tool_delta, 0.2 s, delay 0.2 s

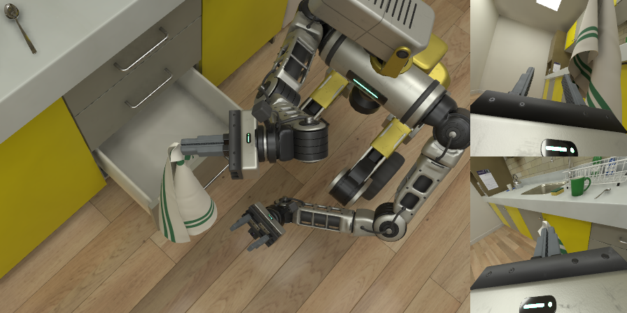R -31 772 346, -99 17 0, 0 0 100, 2. L 100 1203 296, -61 -60 -52, -65 0 76, 56. Camera 1765, 6 92 39, 100 -6 0

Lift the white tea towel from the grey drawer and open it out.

R508495494500499500498 L501501501
